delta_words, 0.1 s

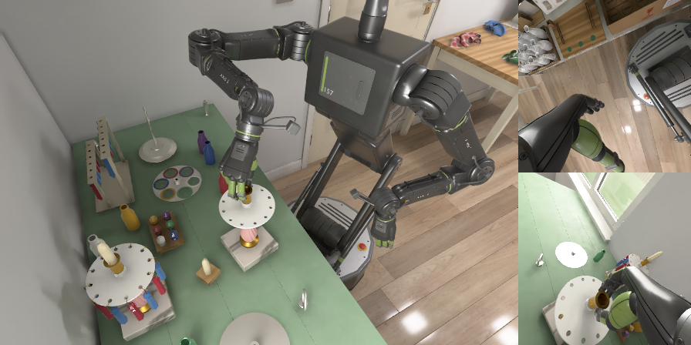R -43 603 507, 0 100 1, -44 1 -90, 24, tips 14 27 124, 24 67 125, 6 64 125, -10 41 57, -22 42 52. L 438 932 616, 60 62 50, 31 -76 58, 96, tips 15 12 123, 21 -106 124, 4 -106 125, -13 -107 122, -28 -104 102. Base. Camera 1630, -1 73 69, 100 1 0

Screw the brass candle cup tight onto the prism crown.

R right 3 away 1 cw 25 tipleft 1 close 15t504508498i499494499m500495498r500500500l500501499 L right 0 tipaway 0 B500500500
